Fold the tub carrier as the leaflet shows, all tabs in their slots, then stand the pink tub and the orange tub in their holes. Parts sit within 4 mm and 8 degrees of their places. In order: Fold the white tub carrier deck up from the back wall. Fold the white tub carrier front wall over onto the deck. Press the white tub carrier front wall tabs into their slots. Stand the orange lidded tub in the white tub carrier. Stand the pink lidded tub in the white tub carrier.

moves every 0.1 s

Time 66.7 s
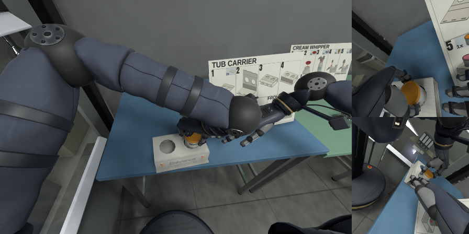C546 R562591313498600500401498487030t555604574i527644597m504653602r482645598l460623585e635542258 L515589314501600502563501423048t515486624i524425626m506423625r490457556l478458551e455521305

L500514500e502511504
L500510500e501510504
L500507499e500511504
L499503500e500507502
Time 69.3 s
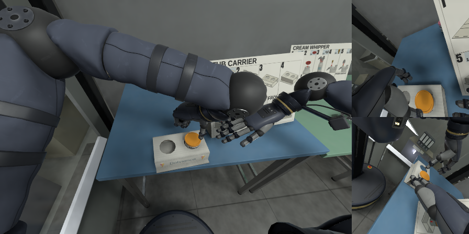C546 R562591313498600500401498487030t555604574i527644597m504653602r482645598l460623585e635542258 L512578316501600502566501425074t515497625i523409626m506408626r490460566l478461559e451515303

L500500500t500501500
hold
B503500495
B512500481
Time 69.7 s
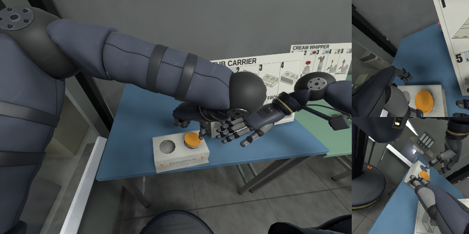C545 R562591313498600500401498487030t555604574i527644597m504653602r482645598l460623585e635542258 L512578316501600502566501425075t515498625i523409626m506408626r490460566l478461559e451515303

B522499464
R502501502 B527499453
L502501502 B526499456
B518499469
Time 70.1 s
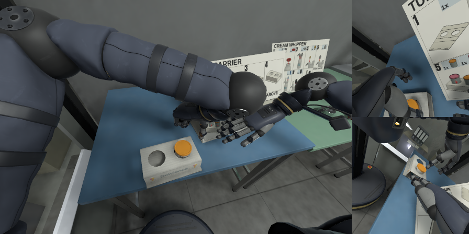C546 R563591312498600500401498487030t555604574i527644597m504653602r482645598l460623585e635542257 L512578315501600502566501425075t515498625i523409626m506408626r490460566l478461559e450515302

B508500486
R498499498 L498499497
hold
R499500500 L499500501
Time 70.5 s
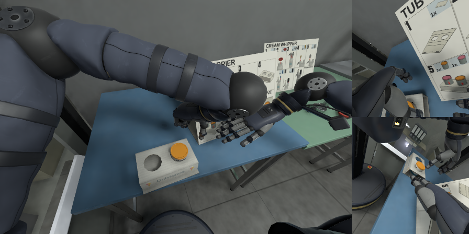C545 R563591313498600500401498487030t555604574i527644597m504653602r482645598l460623585e635542258 L512578316501600502566501425075t515498625i523409626m506408626r490460566l478461559e451515303

hold
hold
hold
L494497511500502500500
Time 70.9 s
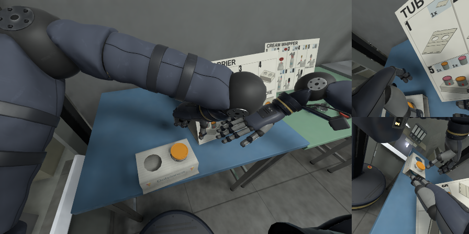C546 R562591313498600500401498487030t555604574i527644597m504653602r482645598l460623585e635542258 L512578316501600502566501425075t515498625i523409626m506408626r490460566l478461559e450515303

L489494524500505500500
L485492535500508500500e477493497
L482490541500509500500e475488493
L481488544500510500500e474493495
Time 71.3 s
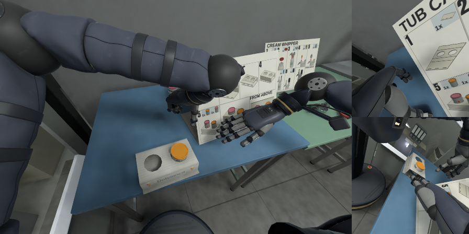C546 R562591313498600500401498487030t555604574i527644597m504653602r482645598l460623585e635542258 L506575330501600502558501418075t515498625i523409626m506408626r490460566l478461560e442512302

L482489545500510500500e476502500
L483492547500511500500
L484494548500511500500
L485496548501511500500
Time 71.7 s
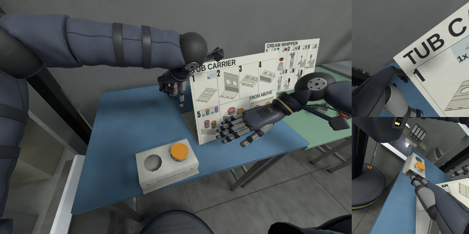C546 R562591313498600500401498487030t555604574i527644597m504653602r482645598l460623585e635542258 L499571350501600500544500410075t515498625i523409626m506408626r490460566l478461560e432515303

L487497548501512500500
L489499548500512500500
L491501549500512500500
L495504549501513500500
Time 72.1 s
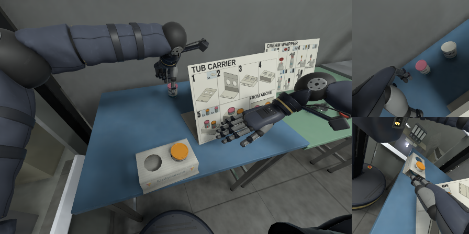C546 R562591313498600500401498487030t555604574i527644597m504653602r482645598l460623585e635542258 L494570371500600500527500404075t515498625i523409626m506408626r490460566l478461560e430522306

L498507549501514500500
L500510549501514500500
L502513548501513499500e525523510
L505517544500512499500e533524508
